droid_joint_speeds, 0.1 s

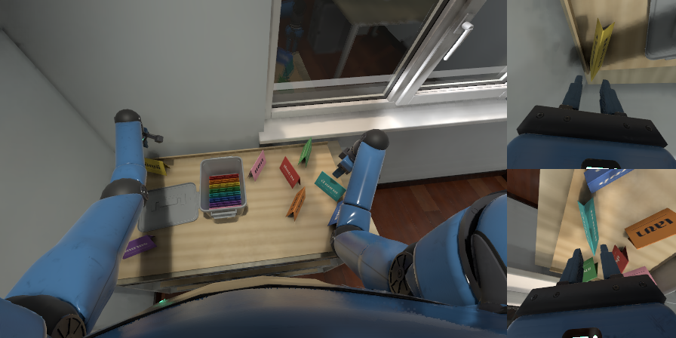R joints 29 17 95 9 -107 -61, 504 -413 175, 14 10 -99, -57 82 0, 34. L joints 12 46 45 -11 -75 58, 721 396 177, 22 24 -94, -92 38 -12, 34. Torso joints 783. Base. Camera 99 -9 895, 54 -7 -84, -13 -99 0

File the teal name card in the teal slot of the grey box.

[0.01, -0.01, 0.02, 0.00, -0.01, 0.00, 0.64, 0.00, -0.01, 0.03, 0.00, -0.02, 0.00, 0.63, -0.088, 0.000, 0.000, 0.00]
